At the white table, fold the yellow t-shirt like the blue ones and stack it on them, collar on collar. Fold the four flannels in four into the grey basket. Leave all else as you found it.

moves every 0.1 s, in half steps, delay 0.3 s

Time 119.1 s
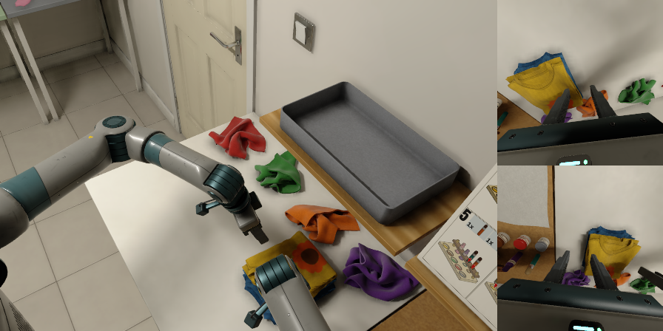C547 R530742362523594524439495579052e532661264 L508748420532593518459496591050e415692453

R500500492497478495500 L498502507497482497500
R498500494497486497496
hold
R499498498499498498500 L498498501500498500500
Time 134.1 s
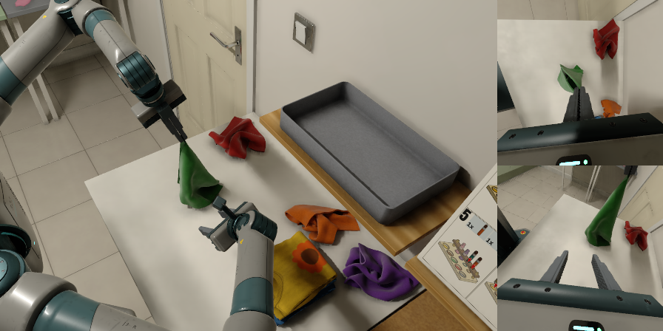C547 R474742424456566561574488566059e491681300 L451709471524596516580471553002e381642526

R482500501503516518500 L464482483492502510500
R484498500502514516500 L469484486494502510500
R488498501501510510500 L477490490
L486494495497500503500
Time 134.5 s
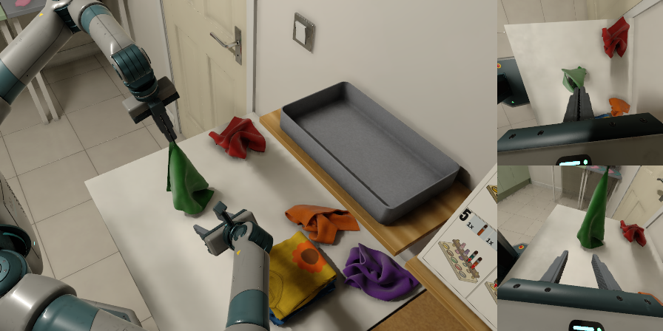C547 R471742424455560566581496559059e489684297 L445706468518598512582479553002e379640526

hold
hold
L498498501
hold
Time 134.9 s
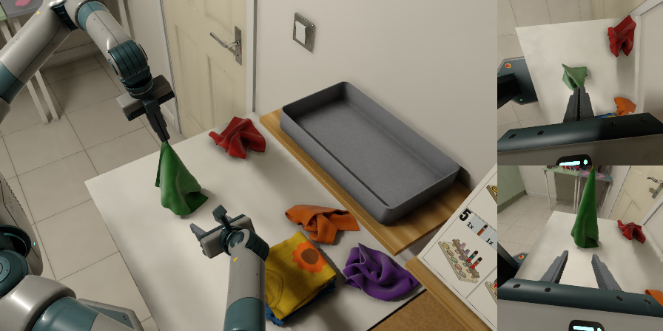C547 R470742424455557569584500555059e489684296 L443705467515598510583482553002e379639526

hold
hold
L498498499
hold
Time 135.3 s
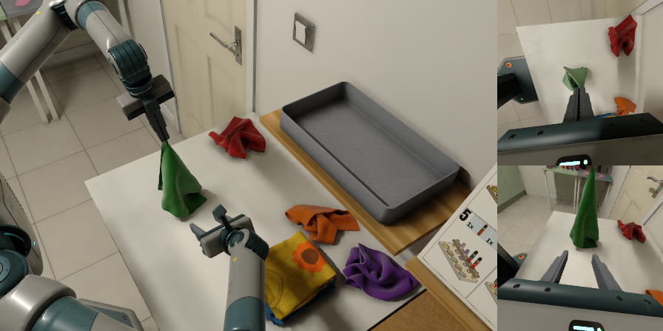C547 R470742424455558568584500555059e489684296 L443705467515598509583482553002e379639526

hold
hold
hold
hold
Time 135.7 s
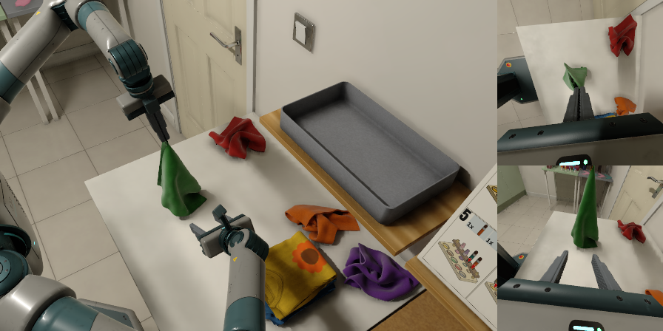C547 R470742424455558568584500555059e489684296 L443705466515598509583482553002e379639526

hold
hold
hold
hold
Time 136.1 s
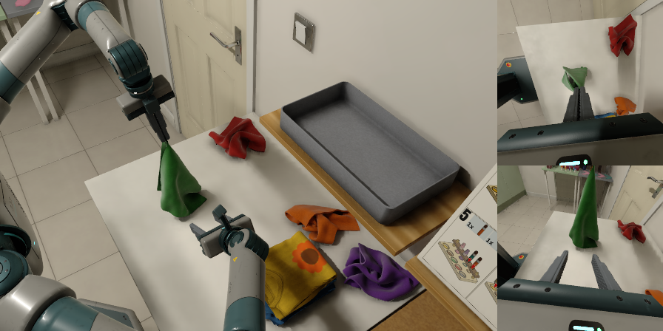C547 R470742424455558568584500555059e489684296 L443705466515598509583482553002e379639526

hold
R498494501e503488503 L496494501
R498482501e503478505 L496482501e502484499
R498464501e501462504 L498464501e502466499
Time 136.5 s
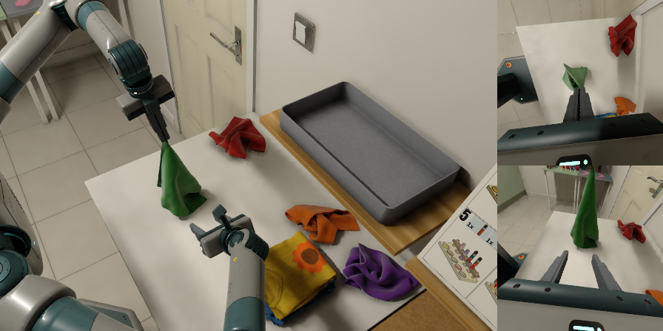C547 R470742424455558568584500555059e489684296 L443705466515598509583482553002e379639526

R496444501e501452504 L498446501e504450499
R496432499e501442502 L496432499e501442498
R496432499e501442502 L496432499e501442498
R498434501e501442504 L496434501e501444498
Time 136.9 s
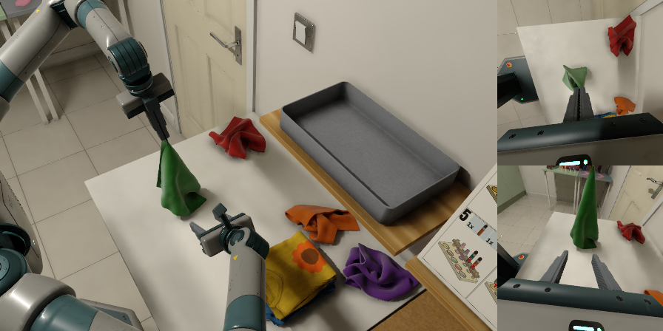C547 R470738424455557568584500555059e489679296 L443700466515598509583482553002e379635526

R498442501e501446504 L496442501e502448499
R498442501e501448504 L498444501e502450499
R496448501e501452504 L496450501e504452499
R496444501e501450504 L496446501e504450499
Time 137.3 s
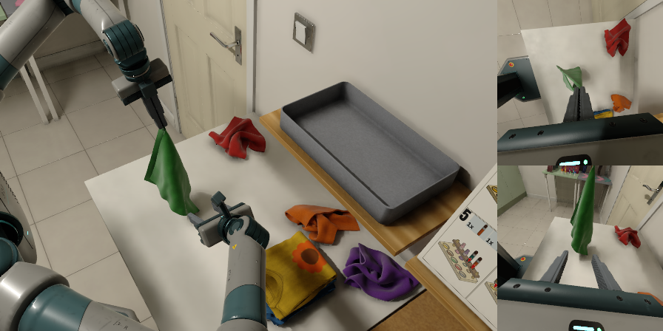C547 R470727424455558568584500555059e489669296 L443689466515598509583482553002e378625525

R496448501e502448506 L496448501e504450501
R498456501e502450506 L496456501e504454501
R498474501 L496472501
hold
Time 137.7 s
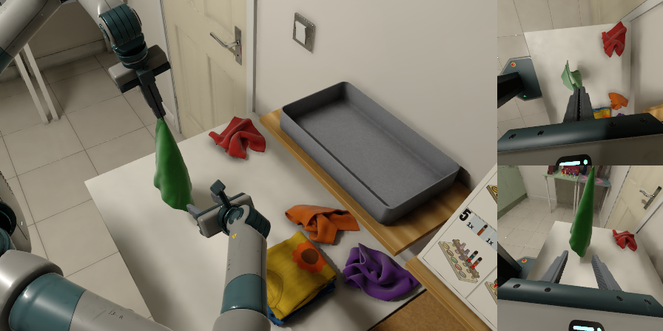C547 R470718424455558568584500555059e489660296 L443680466515598509583482553002e378616526

R496496501
hold
hold
hold
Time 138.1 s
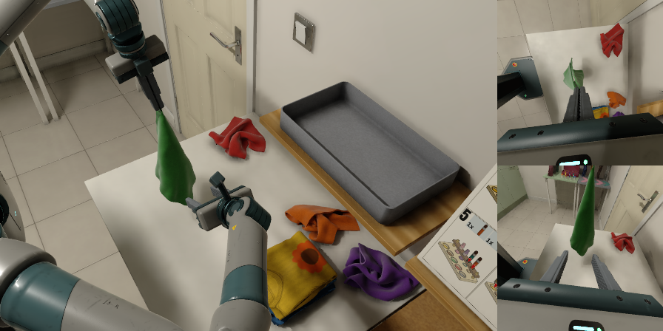C547 R470715424455558568584500555059e489656296 L443677466515598509583482553002e379612526

hold
R494500502502502501500 L496498501498494501500
R490502503 L496498501498490501500
R488504503505502503500 L496498501498484501500
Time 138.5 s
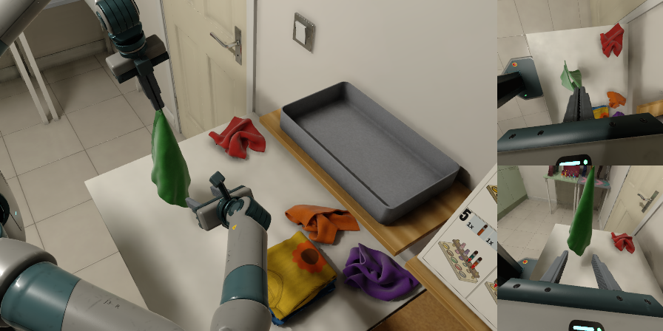C547 R470715424455558568584500555059e489656296 L443677466515598509583482553002e379612526

R486504504505502503500 L496498501498482501500
R485506504505504503500 L497498503498478501500
R485508506507504502500 L497498503496476501500
R483510507507504502500 L495498503496474501500
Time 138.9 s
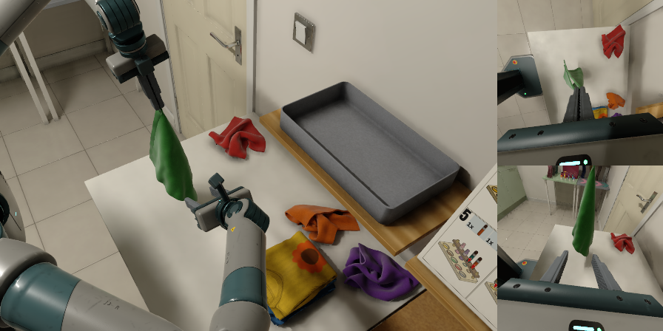C547 R469716425455555570584500554059e488658295 L443677467514599510578483560002e379611526

R483510507507504502503 L495498503496474501500
R481508507507504502500 L495498505498472501500
R479510508507504504496 L497498505498470501500
R479510508509504504500 L497498505496468501500
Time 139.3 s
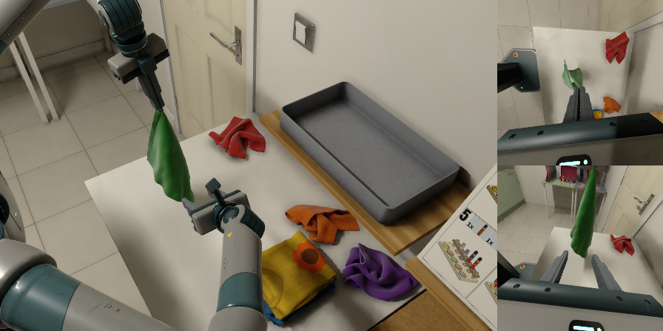C547 R467717426456552573585499552062e488660294 L443677467512599510569484570002e379611525

R479512508509506504500 L497498503496468501500
R479512508509506504500 L495498503496468501500
R477512508510506506500 L495498503496466501500
R477512508510506506500 L495498505496464499500e498492499
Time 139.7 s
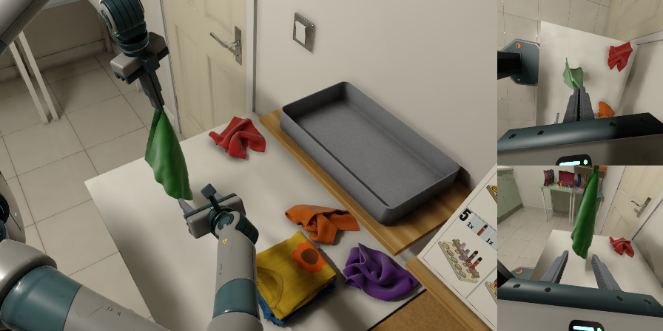C547 R464720427457548576587499550058e487664294 L443677468510599510556486582002e379610525

R477514506510506506503 L497498505496462499500
R477514508509506504500 L497498505496462499500
R477514508511506503496 L497498503496462501500
R475512509511506503500 L497498503496462501500
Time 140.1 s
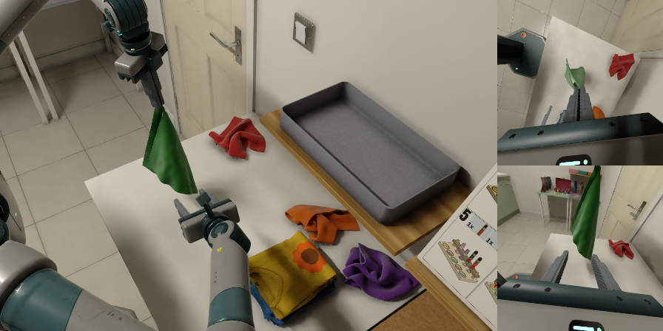C547 R461722428458543580588499547058e486668293 L442677468508599509541488590002e379609524

R475514509512506505500 L495498505496462501500
R473512509512506505500 L495498505496462499500
R475514509510506506500 L495498505496462499500
R475514509510506506500 L495498503496462499500
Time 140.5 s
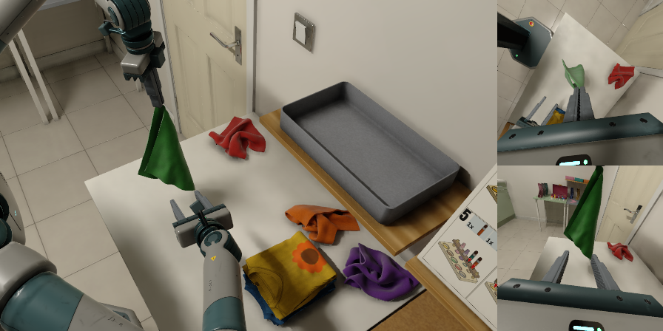C547 R457725429460536584590498544056e484674291 L442677469505599509518490598002e379608524

R475514509510506506500 L497498503496462501500
R475514509512506505503 L497498503496462501500e499494498
R477514508512506505497 L497498503496462501500
R477514506509504504500 L497498503496464499500
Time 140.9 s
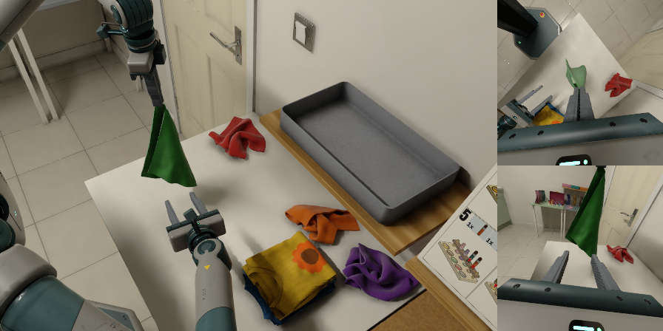C547 R454727431461531587591498541056e481682291 L442677470504600508499493600002e379608524

R477514506509506504500 L497498505496464499500
R479512508509506504500 L497498505496466499500
R479512508510506506500 L497498505496466501500
R479510508509504504500 L497498503496468501500
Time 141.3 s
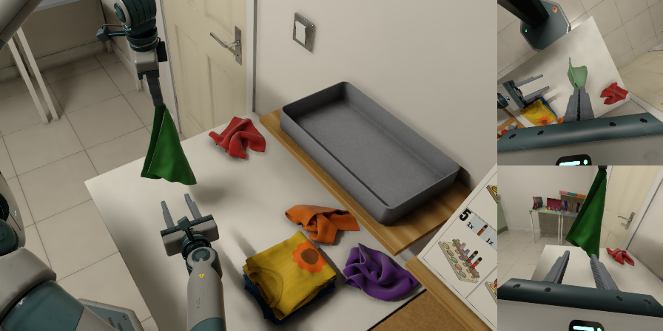C547 R451730432463524590592499538053e477690290 L442677470502600506478495597002e378607524

R481510505509504504503 L497498503496468501500
R483510505509504504500 L497498503496470501500e496494499
R483510505507506504495 L497498503496470501500
R483510505507504504500 L497496503496472499500
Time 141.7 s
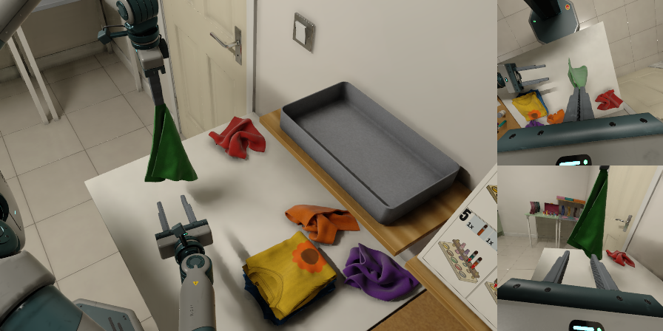C547 R447732433465518592593499536053e472698289 L442677471501600504459497591002e378606524

R483508505507504502500 L496498501498474499500
R485508504507504502500 L497498503498478499500
R485506504507504502500 L497498503498478501500
R487506506505504503500 L497498503498480501500
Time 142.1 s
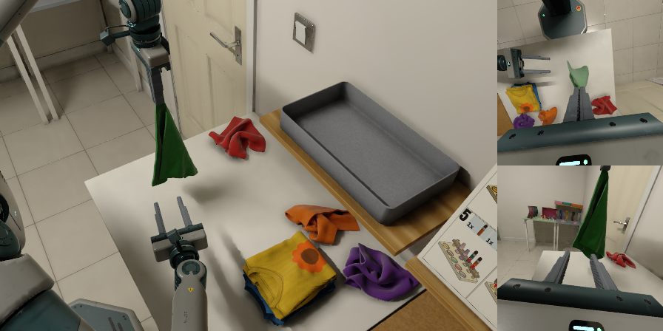C547 R445734434467514594594500533051e467705288 L442677471500600502445499583002e376605524

R488506503505502503500 L496498501498482501500
R492504502 L496498501498488501500
L498498501
hold
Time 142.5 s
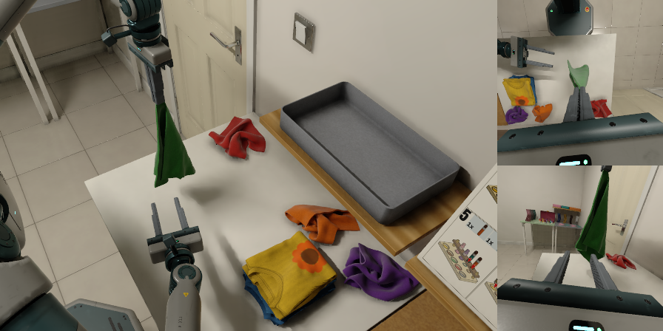C547 R443735435469509595595500531051e463710288 L442677472500600500434499575002e376605524

hold
hold
hold
hold
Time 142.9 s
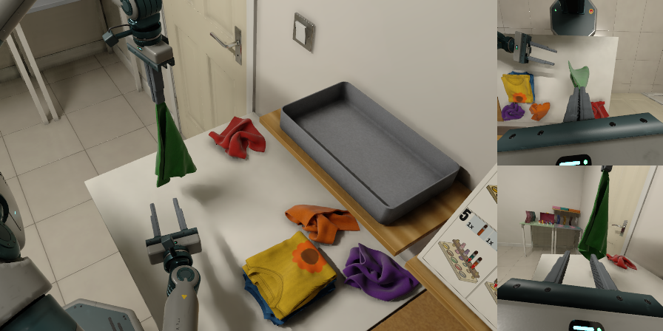C547 R442736435469509595595500531051e462711288 L442677472499600500432500573002e376605524

hold
hold
hold
hold
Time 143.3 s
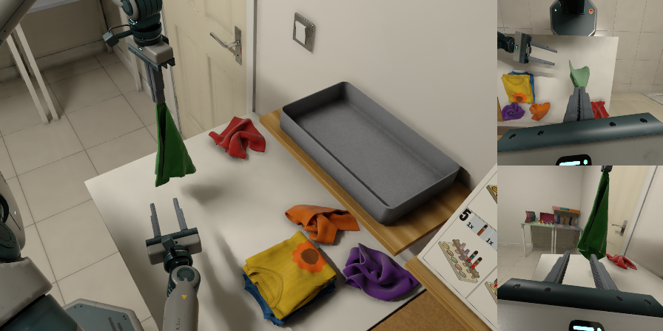C547 R442736435469509595595500531051e462711288 L442677472499600500432500573002e376605524

hold
hold
hold
hold
hold
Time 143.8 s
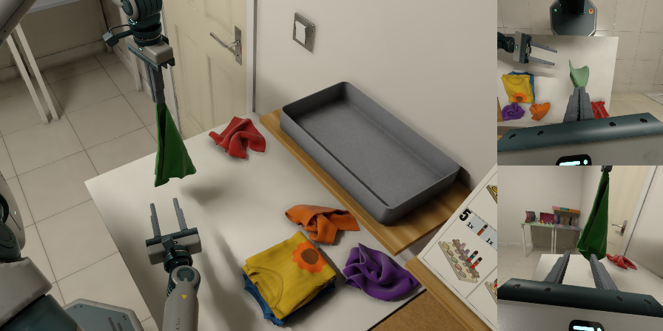C547 R442736435469509595595500531051e462711288 L442677472499600500432500573002e376605524

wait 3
R498496501500500500503 L496498499500494500500
R501496502500500500497 L494498500500488500500
R502496501 L491498498500482500500
R504496501 L489498499499478498500
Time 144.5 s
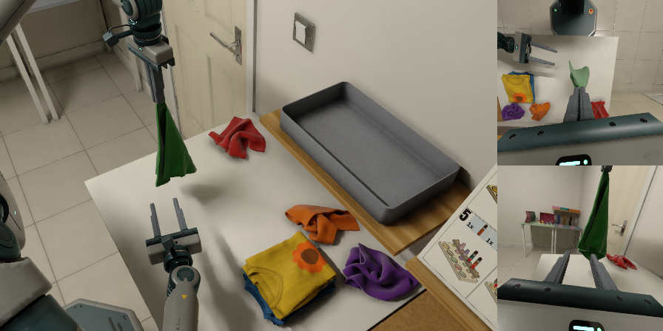C547 R443736435469509595595500531054e462711288 L442677472499600500432500573002e376605524

R506494500502500499500 L489498499499476498500
R506494500502500499497 L490498501500474500500
R506494500502500499507 L490498501500472500500
R506494498 L489500499500470500500
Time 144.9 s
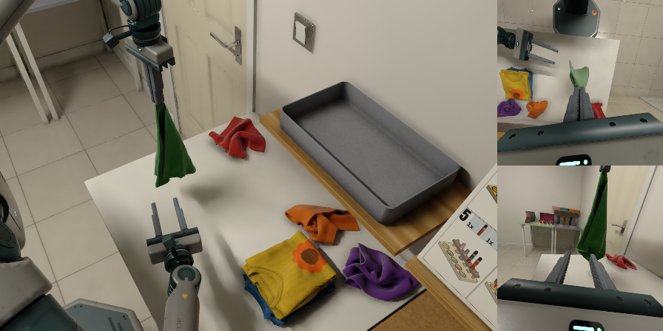C547 R444735435469508595595500531048e462711288 L441677471500600500424500565002e375604524

R508494498502500499500 L487500499500468500500e493486496
R508494500502500501495 L485500498500466500500
R508492500 L485498498500466500500
R508492500 L487498497500464500500
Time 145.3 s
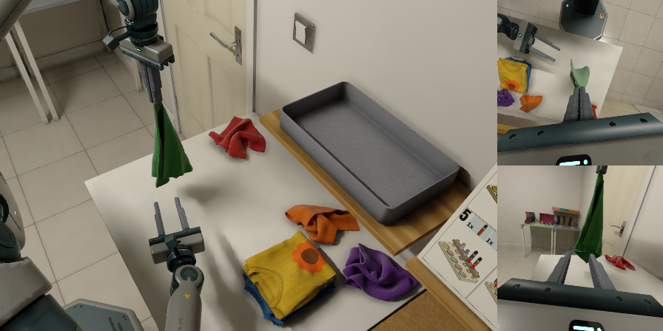C547 R445734435469508595595500531045e462711288 L440677471500600500414500551002e374603524

R508492500502500499500 L487498499500464500500
R511494501502502499496 L487498499500464500500
R509494502 L487498499499464498500
R508494500502500499500 L487498499499466498500
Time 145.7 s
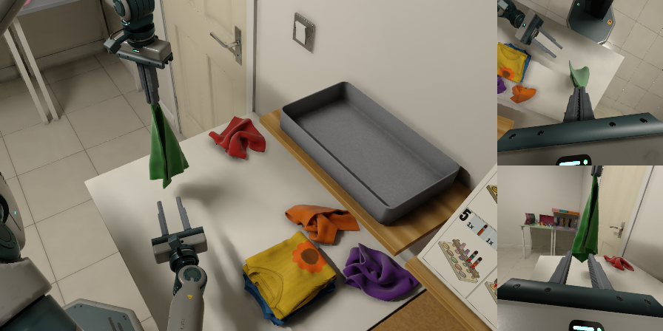C547 R447733435469506595595500531040e462711288 L438677471499600500406500533002e372600524

R508494500502500499500 L485498500500466500500
R508494500502500499497 L487498499500468500500
R508494500502500501500 L487498499500468500500
R506492500 L489498499500470500500
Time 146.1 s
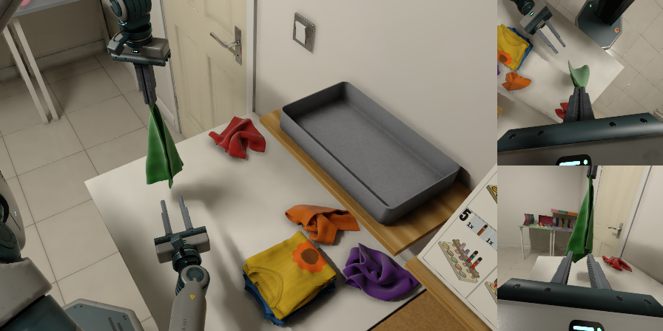C547 R449733435469505595595500531036e462712288 L437677471500600500401500516002e370598524

R506494500 L489498499500474500500
R506494500 L489498499500476500500
L489500499500478500500
R504496499502500499503 L492498500500482500500
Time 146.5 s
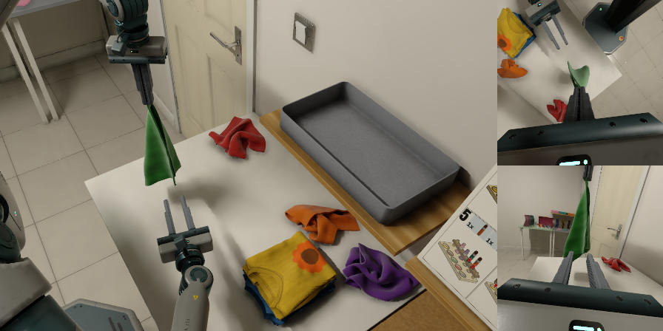C547 R450732435469504595595500531033e461712288 L435677471500600500400500498002e369597523

L494498500500488500500
R500498500500500500496
hold
hold
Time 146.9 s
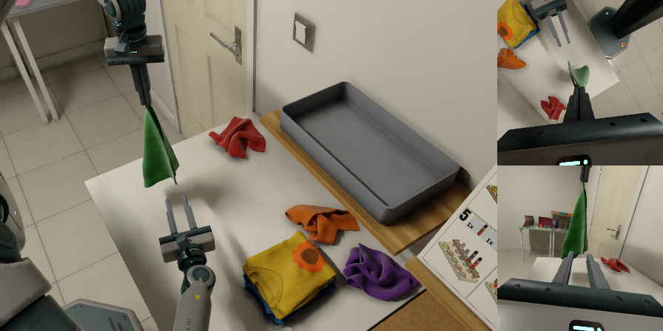C547 R451732435469503595595500531036e461712288 L434677471500600500401500486002e368596523

hold
hold
hold
hold
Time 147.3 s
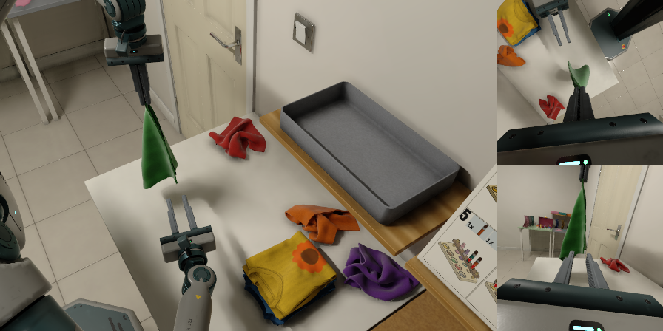C547 R452732435469504595595500531030e462712288 L434677471500600500401500485002e368596523

hold
hold
hold
hold
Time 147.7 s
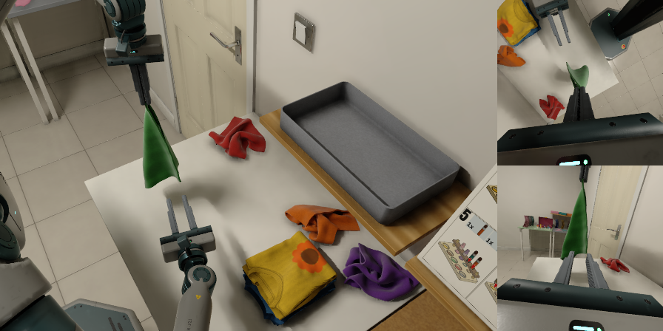C547 R452732435469504595595500531030e462712288 L434677471500600500401500485002e368596523

hold
hold
hold
hold
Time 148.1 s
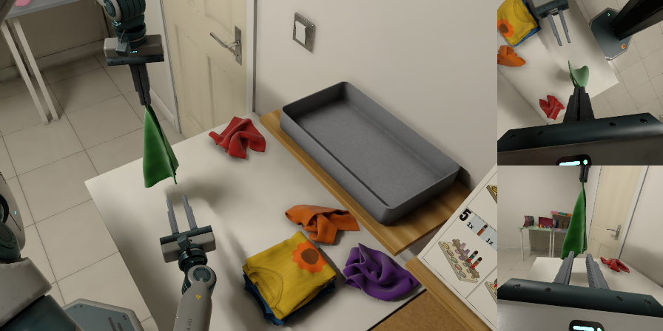C547 R452732435469504595595500531030e462712288 L434677471500600500401500485002e368596523

hold
hold
hold
hold
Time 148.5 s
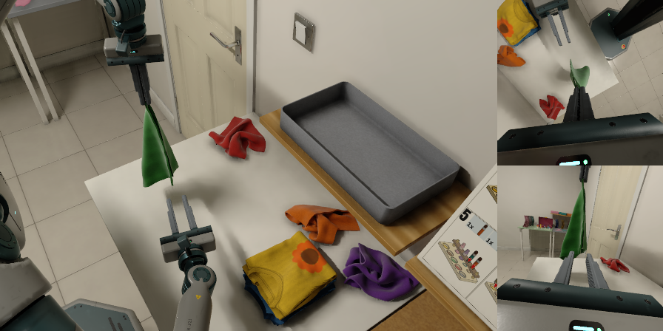C547 R452732435469504595595500531030e462712288 L434677471500600500401500485002e368596523

hold
hold
hold
hold
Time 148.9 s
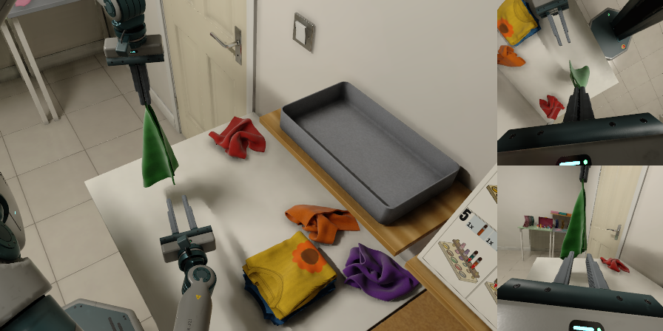C547 R452732435469504595595500531030e462712288 L434677471500600500401500485002e368596523

hold
hold
hold
hold
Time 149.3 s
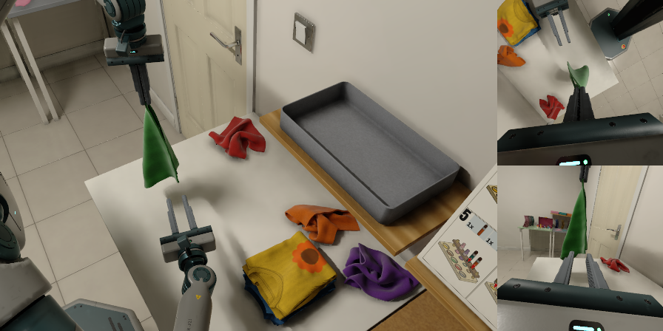C547 R452732435469504595595500531030e462712288 L434677471500600500401500485002e368596523

hold
hold
hold
hold
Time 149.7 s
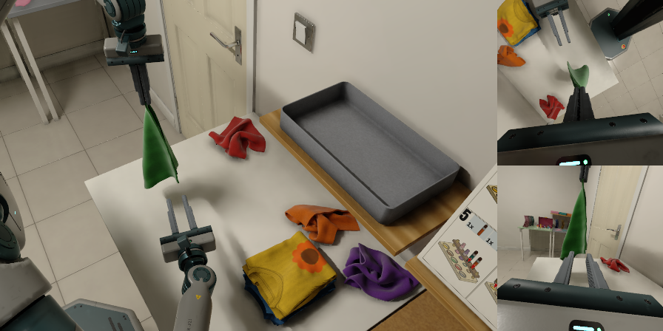C547 R452732435469504595595500531030e462712288 L434677471500600500401500485002e368596523

R498500507
R500502515
R500504525e512508528
R500504531e513508532
R499504535e514510536
R500504539e513514540
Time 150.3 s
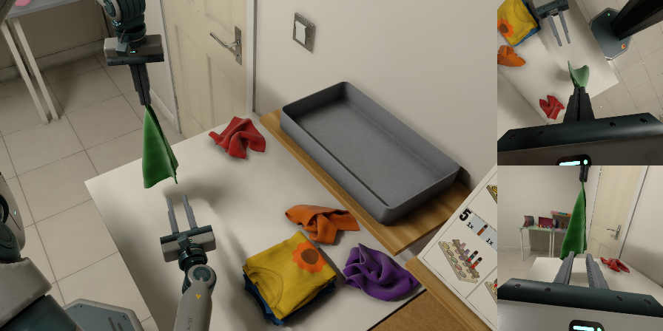C547 R452732436469504595595500531030e462713290 L434677471500600500401500485002e368596523

R498504540e513514540
R495502543502500499500e513514542
R493500543e514510544
R489500542e514510544
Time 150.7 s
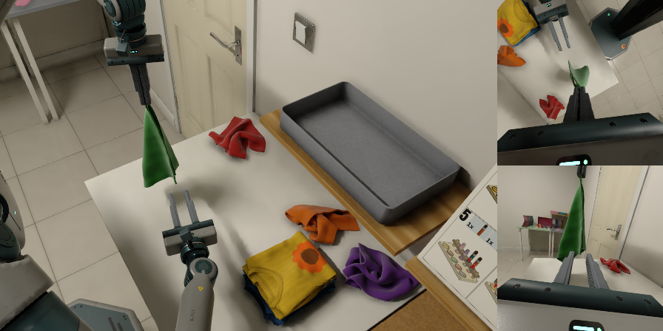C547 R452733442469504595595500531030e464715296 L434677471500600500401500485002e368596523

R489498542e513508542
R486498539e513508540
R487498537e510508539
R486498533
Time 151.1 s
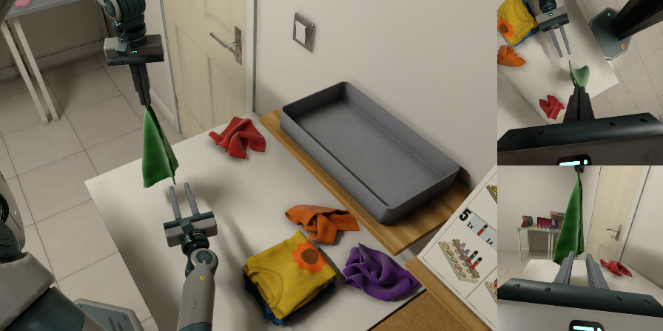C547 R451733449469503595595500531030e466717302 L434677471500600500401500485002e368596523

R486498531
R488496524
R490498515
hold
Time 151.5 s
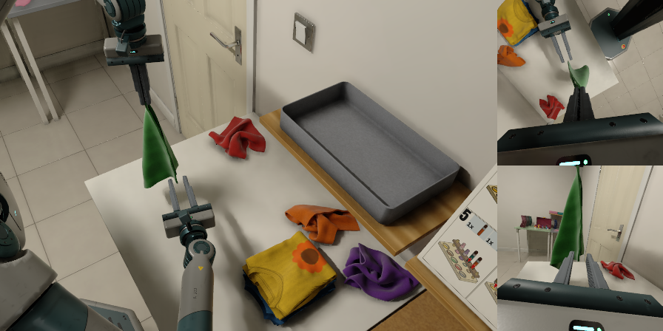C547 R449733456469503595595500531030e468718308 L434677471500600500401500485002e368596523

hold
R498498501500500500470
hold
hold
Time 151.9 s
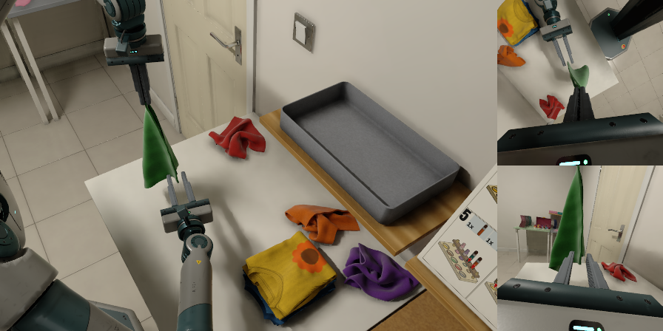C547 R448733458469503595595500531030e468718310 L434677471500600500401500485002e368596523

hold
hold
R498498499
hold
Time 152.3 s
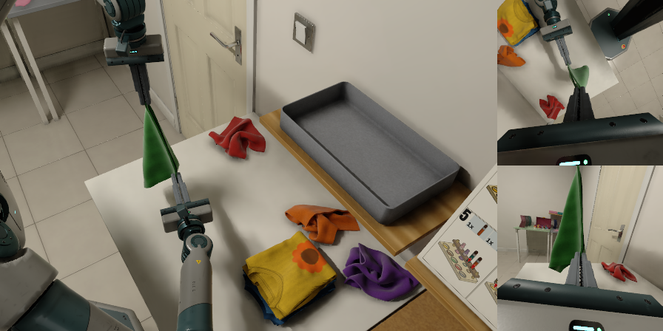C547 R448733458469503595595500531003e468718310 L434677471500600500401500485002e368596523

hold
hold
hold
hold
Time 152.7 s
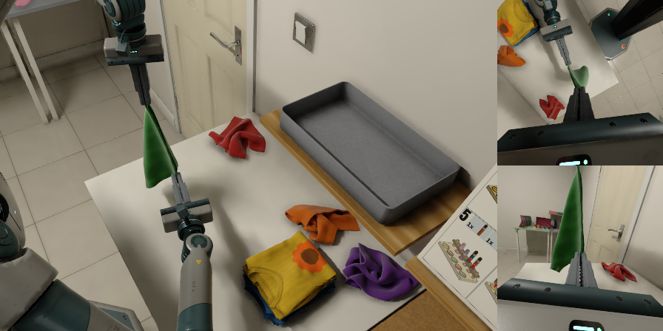C547 R448733458469503595595500531003e468718310 L434677471500600500401500485002e368596523

R499498498
hold
hold
hold
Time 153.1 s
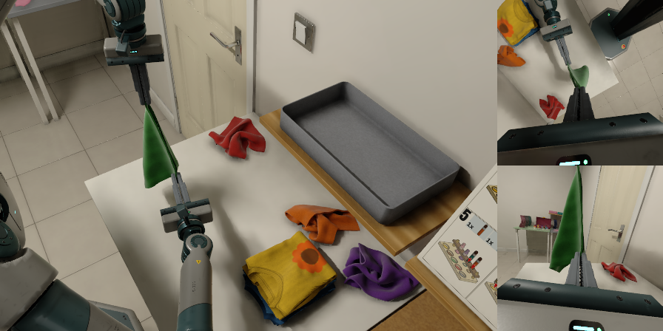C547 R448733458469503595595500531003e468718310 L434677471500600500401500485002e368596523

hold
hold
hold
hold
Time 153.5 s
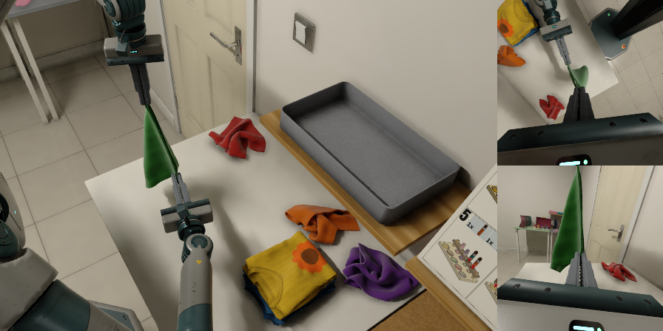C547 R448733458469503595595500531003e468718310 L434677471500600500401500485002e368596523

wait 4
Re488512501
Re479522499
Re471532500
Re467534501
